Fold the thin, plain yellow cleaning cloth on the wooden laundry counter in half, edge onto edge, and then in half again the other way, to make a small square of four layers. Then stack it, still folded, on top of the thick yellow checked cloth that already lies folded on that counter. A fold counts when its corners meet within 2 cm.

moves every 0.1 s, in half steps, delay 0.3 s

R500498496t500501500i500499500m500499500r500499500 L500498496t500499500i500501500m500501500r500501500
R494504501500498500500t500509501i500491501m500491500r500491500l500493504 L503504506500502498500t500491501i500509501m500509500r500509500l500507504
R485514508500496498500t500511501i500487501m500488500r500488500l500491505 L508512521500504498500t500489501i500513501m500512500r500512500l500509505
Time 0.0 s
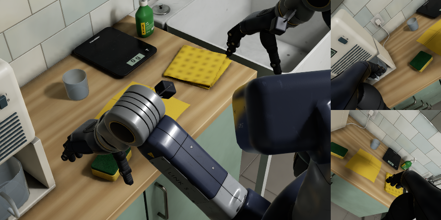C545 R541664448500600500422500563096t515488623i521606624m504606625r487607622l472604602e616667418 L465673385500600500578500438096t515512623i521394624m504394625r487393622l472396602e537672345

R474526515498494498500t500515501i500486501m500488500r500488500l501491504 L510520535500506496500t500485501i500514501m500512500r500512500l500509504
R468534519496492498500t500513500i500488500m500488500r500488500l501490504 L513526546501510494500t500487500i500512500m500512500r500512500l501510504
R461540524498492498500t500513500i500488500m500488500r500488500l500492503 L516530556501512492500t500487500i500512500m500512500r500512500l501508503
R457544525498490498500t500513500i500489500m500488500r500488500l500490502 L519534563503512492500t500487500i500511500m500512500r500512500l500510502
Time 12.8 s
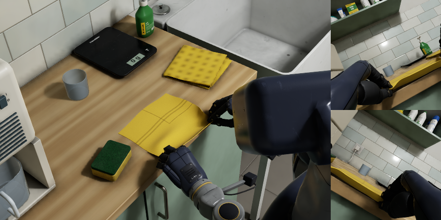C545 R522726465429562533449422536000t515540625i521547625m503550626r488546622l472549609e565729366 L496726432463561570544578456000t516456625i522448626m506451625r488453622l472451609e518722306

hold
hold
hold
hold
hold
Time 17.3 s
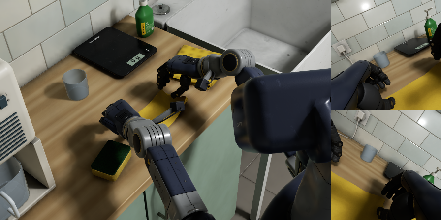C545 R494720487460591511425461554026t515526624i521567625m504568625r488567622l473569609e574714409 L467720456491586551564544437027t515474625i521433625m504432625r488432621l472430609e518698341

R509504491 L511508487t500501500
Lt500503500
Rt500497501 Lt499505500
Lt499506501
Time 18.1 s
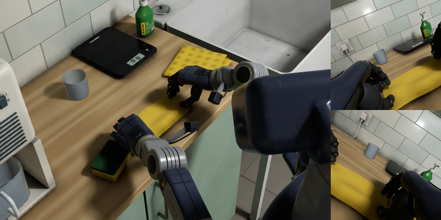C545 R500724482459590512426459553024t516529624i521567625m504568625r488567622l473569609e576719402 L473724450490584553563547438023t516470623i521433625m504432625r488432621l472430609e522704333

R494472497503472492500t500501499 L501440494t500498500
R494482495503468488500 L504442480498504502500t501497499
R492482495505466489500t500497500i500504500m500504501r500505500l500505500e507462549 L508450463496506504500t501501499i500496500m500496500r500496500l500496500e517500492
R491484493505466491500t500488500i500513500m500512500r500512500l500512500e503460547 L512468445491512505500t500508499i500491500m500491500r500491500l500490500e516512480
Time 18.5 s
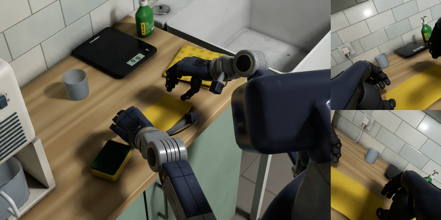C545 R499716482461591510421461547028t515525625i521567625m504568625r488567622l473569609e576716406 L473716450490584553563546438030t514477625i521433625m504432625r488432621l472430609e523703334

R489486491505466489500t500480500i500520500m500519500r500519500l500520499 L515484433489516507500t500508500i500491500r500491500
R487490487503466488500t500475500i500525500m500521501r500525500l500523496 L518490430487518509500
R487494487503466488500t500474499i500526499m500527500r500524500l500522493 L518492430487520509500
R489496487505466491500t500480499i500519499m500521500r500517499l500515494 L518492432487520509500
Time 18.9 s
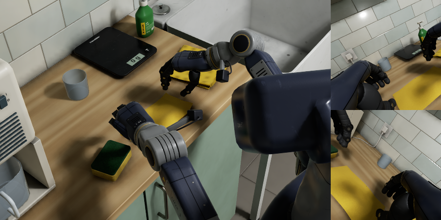C545 R498713481467594503409467524040t515519624i521575626m504575625r488575622l473577610e577708417 L476707441491586550557545432038t515479624i521427625m504427625r488426621l472424609e526703332

R490498485505466491500r500510499 L518494432487518509500
R490500485503468488500r500506499 L515494433487518509500
R488500485503468488500r500504500 L515494437487518509500
R488500485503466488500 L514494445487514507500e500508486
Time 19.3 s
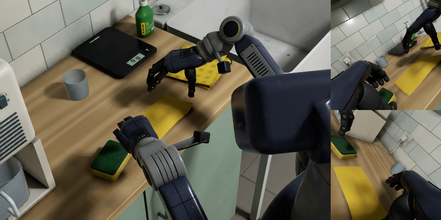C545 R495713478475597499403475498096t515490624i521605625m504604626r488602622l472603603e574700424 L480706426491590543543542420045t515483624i521423625m504423625r488423621l472420609e526710324

R490500485503466488500 L511496453489512505500e503504490
R489502487505468489500l499502499 L508496463492510503500
R489502487505468489500 L505498470494506503500
R488502485505466489500 L504498484498504502500
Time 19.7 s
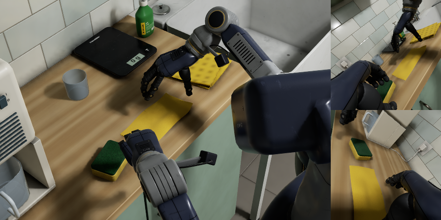C545 R493713475484599496405484472096t515488623i521604625m504606626r488607622l473603603e569693430 L483705413491593536531537412045t515483624i521423625m504423625r488423621l472420609e525714319

R488506483503466490500
R486512480503466492500
R482518478502466496500
R485520476502468498500
